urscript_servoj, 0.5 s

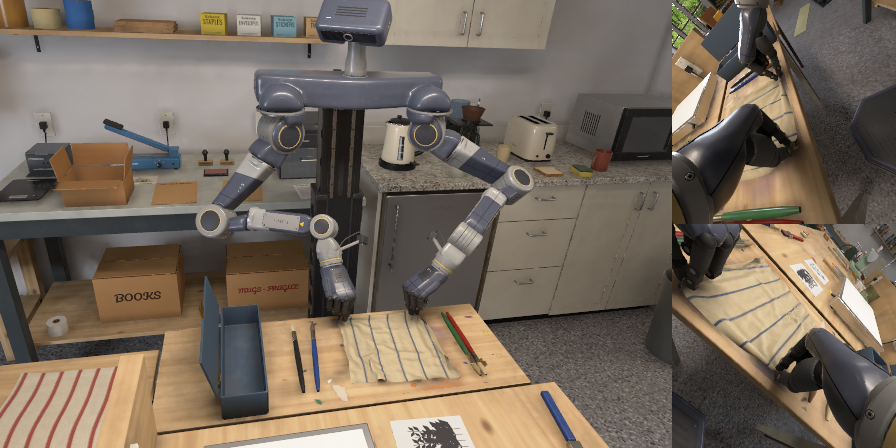R joints 70 36 -127 115 -4 -70 58, 363 -78 20, 1 0 -100, 98 19 1, 0, tips 14 38 125, 19 51 126, 7 45 63, -10 43 56, -22 42 51. L joints 64 61 -114 101 82 -46 -47, 369 115 23, 0 0 -100, -16 99 0, 0, tips 15 -39 125, 17 -53 126, 6 -45 62, -10 -43 56, -22 -42 51. Torso joints 672. Base. Camera 1336 -342 777, -87 21 -44, 21 98 5
servoj([1.2153, 0.6259, -2.2212, 2.0138, -0.0644, -1.2201, 1.0195]) # right
rq_move(255) # right
set_thumb([0.014, 0.038, 0.125]) # right
set_index([0.019, 0.051, 0.126]) # right
set_middle([0.007, 0.045, 0.063]) # right
set_ring([-0.010, 0.043, 0.056]) # right
set_little([-0.022, 0.042, 0.051]) # right
servoj([1.1227, 1.0566, -1.9925, 1.7622, 1.4325, -0.8025, -0.8137]) # left
rq_move(255) # left
set_thumb([0.015, -0.039, 0.125]) # left
set_index([0.017, -0.053, 0.126]) # left
set_middle([0.006, -0.045, 0.062]) # left
set_ring([-0.010, -0.043, 0.056]) # left
set_little([-0.022, -0.042, 0.051]) # left
set_torso([0.672])
set_base([0.000, 0.000, 0.0000])

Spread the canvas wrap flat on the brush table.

servoj([0.8965, 0.6356, -1.6667, 1.9924, 0.1931, -1.3858, 0.7865]) # right
set_thumb([0.016, 0.053, 0.120]) # right
set_index([0.019, 0.037, 0.120]) # right
set_little([-0.021, 0.041, 0.051]) # right
servoj([0.9552, 1.2000, -1.7411, 1.6668, 1.6347, -0.9535, -0.8101]) # left
set_thumb([0.017, -0.055, 0.120]) # left
set_index([0.019, -0.038, 0.120]) # left
set_middle([0.007, -0.045, 0.063]) # left
set_ring([-0.011, -0.043, 0.056]) # left
set_little([-0.021, -0.041, 0.052]) # left
set_base([0.000, 0.000, 0.0001])
